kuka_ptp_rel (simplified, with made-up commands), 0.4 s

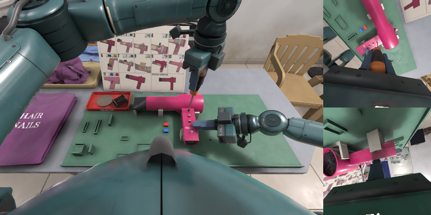R joints 44 74 -78 125 122 -20 -69, 354 -124 93, 24 86 -46, -96 27 0, 0. L joints 98 -5 -87 76 97 -94 -53, 422 -107 228, 1 0 -100, 72 -70 1, 29. Torso joints 408. Base. Head 0 52. Camera 104 1 510, 62 0 -78, 0 -100 0

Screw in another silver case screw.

R: PTP_REL {A1 0.03, A2 -0.03, A3 -0.08, A4 0.03, A5 -0.16, A6 0.08, A7 0.11}
L: PTP_REL {A1 -1.51, A2 0.57, A3 1.80, A4 1.07, A5 -1.80, A6 -1.67, A7 -50.32}
L: GRIP(0.0)
